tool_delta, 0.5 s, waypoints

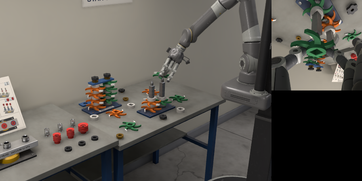R 179 657 2076, -55 84 -4, 2 -3 -100, 47, tips 0 -37 176, 30 95 176, 0 32 178, -30 101 175. Base. Camera 903, 0 35 94, 100 -1 0

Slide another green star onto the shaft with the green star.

R544499566499503499485t500509499i500500500m500486497r500506496 B500500500
